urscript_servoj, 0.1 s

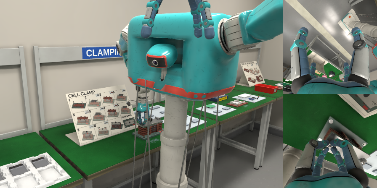R joints -46 68 -62 123 157 46 95, -127 -353 89, 0 0 -100, -97 23 0, 9, tips 0 -12 122, 11 0 122, 0 11 122, -11 0 122. L joints 87 73 -51 96 -73 115 -42, 427 336 614, 0 0 -100, 0 -100 0, 126, tips 0 73 123, 73 0 123, 0 -73 123, -73 0 123. Torso joints 682. Base. Camera 778 636 614, -65 -72 -25, -75 67 2
servoj([-0.8096, 1.1854, -1.0856, 2.1416, 2.7340, 0.8114, 1.6648]) # right
rq_move(236) # right
set_thumb([0.000, -0.012, 0.122]) # right
set_index([0.011, 0.000, 0.122]) # right
set_middle([0.000, 0.011, 0.122]) # right
set_ring([-0.011, 0.000, 0.122]) # right
servoj([1.5224, 1.2780, -0.8888, 1.6814, -1.2712, 2.0017, -0.7317]) # left
rq_move(0) # left
set_thumb([0.000, 0.073, 0.123]) # left
set_index([0.073, 0.000, 0.123]) # left
set_middle([0.000, -0.073, 0.123]) # left
set_ring([-0.073, 0.000, 0.123]) # left
set_torso([0.682])
set_base([0.000, 0.000, 0.0000])

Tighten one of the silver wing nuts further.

servoj([-0.8254, 1.1864, -1.0684, 2.1500, 2.7390, 0.8106, 1.6976]) # right
rq_move(255) # right
set_thumb([0.000, 0.009, 0.107]) # right
set_index([-0.019, 0.005, 0.098]) # right
set_middle([0.000, -0.019, 0.099]) # right
set_ring([0.019, 0.005, 0.098]) # right
servoj([1.5215, 1.2782, -0.8890, 1.6806, -1.2719, 2.0010, -0.7333]) # left
